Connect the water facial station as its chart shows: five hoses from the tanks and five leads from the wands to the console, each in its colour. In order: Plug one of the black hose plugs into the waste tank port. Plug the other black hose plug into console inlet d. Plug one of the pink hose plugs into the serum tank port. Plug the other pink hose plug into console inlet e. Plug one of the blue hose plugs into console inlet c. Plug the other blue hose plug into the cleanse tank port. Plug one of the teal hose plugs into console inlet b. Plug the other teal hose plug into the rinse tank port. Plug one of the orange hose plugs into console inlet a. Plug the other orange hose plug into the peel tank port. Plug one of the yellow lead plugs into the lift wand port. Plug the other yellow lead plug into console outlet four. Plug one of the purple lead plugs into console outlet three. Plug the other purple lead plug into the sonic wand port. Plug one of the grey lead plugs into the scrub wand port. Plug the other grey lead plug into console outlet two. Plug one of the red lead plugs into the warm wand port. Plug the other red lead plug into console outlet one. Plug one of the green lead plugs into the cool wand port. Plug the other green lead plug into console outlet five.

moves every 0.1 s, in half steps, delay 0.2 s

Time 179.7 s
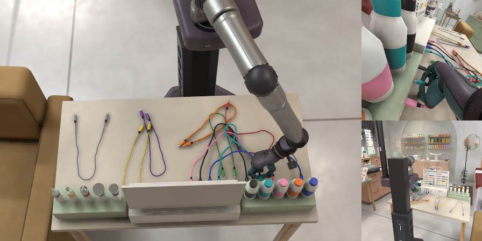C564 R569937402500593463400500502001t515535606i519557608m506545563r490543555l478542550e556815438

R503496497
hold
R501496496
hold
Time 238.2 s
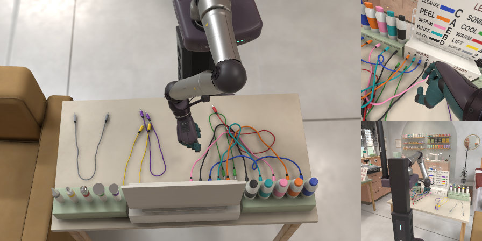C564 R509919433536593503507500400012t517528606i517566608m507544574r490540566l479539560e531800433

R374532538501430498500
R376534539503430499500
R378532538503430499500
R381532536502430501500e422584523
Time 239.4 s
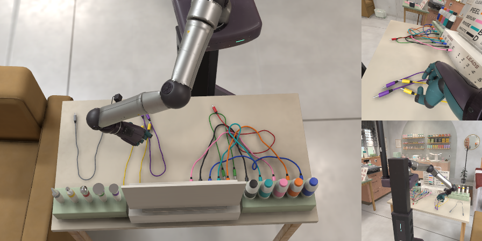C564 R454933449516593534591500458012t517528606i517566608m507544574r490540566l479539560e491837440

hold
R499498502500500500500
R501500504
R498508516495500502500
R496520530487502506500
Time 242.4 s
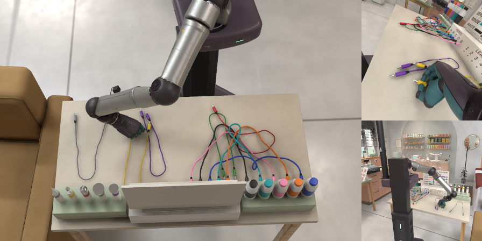C564 R447946460510597521590500457000t518535605i519556606m507544571r490540563l479539557e483843445

Rt500510495i502490495m500500497r500500497l500500498
Rt501512493i503487493m500500497l500500498
Rt501514492i503485491m500500497r500501497l500500498
Rt501516490i503484490m500500497l500501498
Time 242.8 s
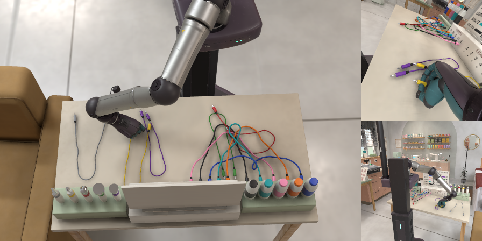C564 R447946460510597521590500457000t518535606i519556607m507544568r490540560l479540555e483843445

Rt502518489i504483489r500501498l500501498
R499498502t502519488i504482488m500501498r500501499
R500482500r500501499l500501499
R495462496500502500500t501517489i503483489
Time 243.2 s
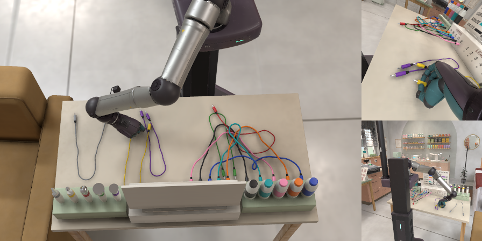C564 R447946460510597521590500457000t518535605i519556607m507544564r490541557l478541552e483843445

R484436484500510500500t501513492i503487492m500501499r499501499l500501499
R473420474500520500500t500509495i502491495r499501499
R464422464500538500500t500508496i501492496
R461434461503554499500
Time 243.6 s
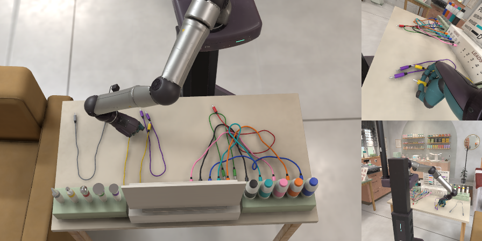C564 R446941459510597521590500456000t518535606i519556607m507545563r490542556l478542551e483839444

R458446462503566497500r500501500
R458452462503570497500
R460456464501570496500
R460456464501570496500
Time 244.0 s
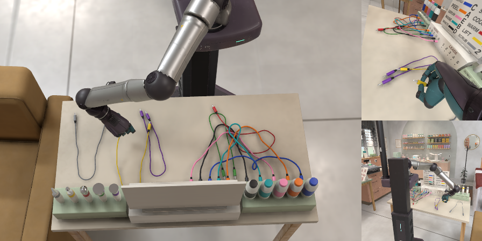C564 R440929452516597519574501433001t518535606i519556608m507546562r490543555l478543551e478830444

R460458463501570496500
R460460463501570496500
R461466461501570498500
R461472461499570497500e501462496
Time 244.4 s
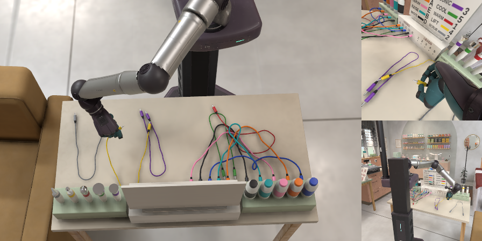C564 R433922445525596511540501408001t518535606i519556608m507546562r490543556l478543551e474822445

R462478459499570497500e506468494
R460484458499570496500m500500501e508472494
R458490457499570496500t501510495i502490495e511476493
R458498457499570497500t501512493i503489493l501499500
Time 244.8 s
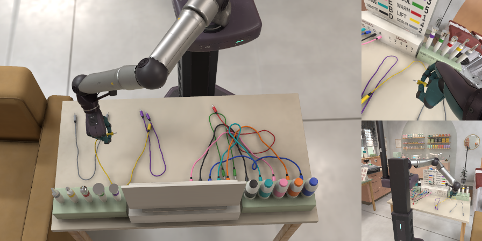C564 R426917437529596500499501400001t518535606i519556608m507546562r490543556l478543551e474815445

R458504457499570497500t501514492i503487492
R458510456496570499500t501516491i503485490
R458516456496570499500t502518489i504483489
R458522456498570499500t502520488i504482487
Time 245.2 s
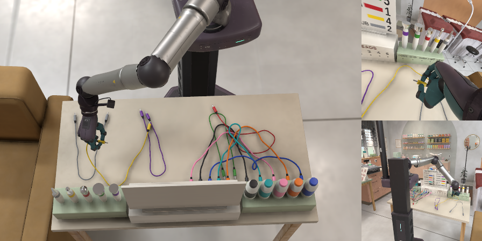C564 R418916429529595488458501409001t518535606i519556608m507546563r490543556l478542551e476811444

R459528454498570499500
R457532453496570499500e524512487
R457536453496570499500
R458536451496570499500
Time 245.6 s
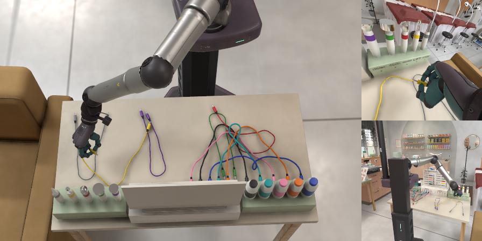C564 R411920420523594475425501434000t518535606i519555608m507546563r490543556l478542551e478810442

R459538449498568499500
R461540448497564501500
R467544448497554501500
R476548449497542501500
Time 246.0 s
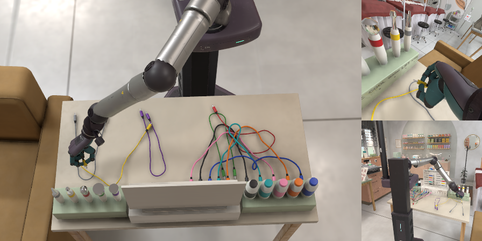C564 R402926411512593465405501470000t518536606i519555607m507546563r490543556l478542551e480813441

R486546457499526502500
R493540466499514502500
R499526478t502517489i503483489
Rt502513492i503487492m500500499r500500499l500501500
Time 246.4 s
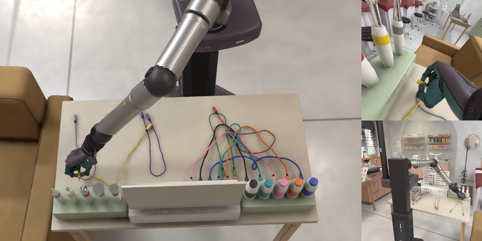C564 R397934402502593462400501497000t517536606i519555607m507546563r490543556l478542551e480821442

Rt501509495i501491495m500500498l500501499
Rt501508495i502492495m500500499
hold
Rm500500501l500499501
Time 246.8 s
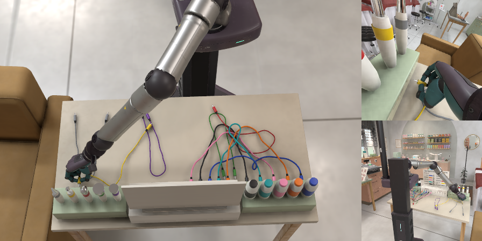C564 R397938399501592462400501499000t518535606i519555608m507546562r490543555l478542550e480826442

hold
hold
R503498503
hold
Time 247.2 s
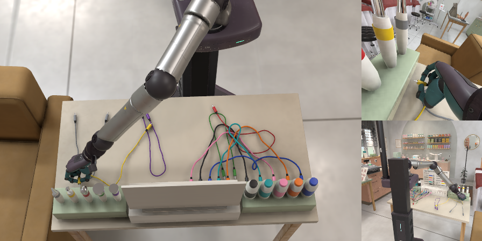C564 R397938399501592462400500499001t518535606i520556607m507546562r490543555l478542550e480826442

hold
hold
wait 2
R501498496502506501500
R499500491503512499500
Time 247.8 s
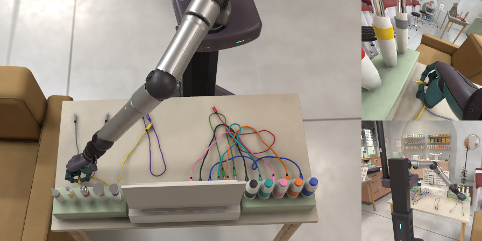C564 R397938399501593462400500499001t518535606i520556607m507546562r490543555l477542551e480826442

R500500487
R500498489
R501498490500502500500
R503496491
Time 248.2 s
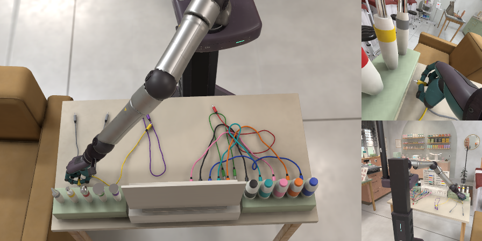C564 R397938398499593463400501504001t518535606i520556607m507546562r490543555l477542551e480826442

R503494491
R505492491
Rt501510495i500491495r500500501
R504494495t502512494i501489494
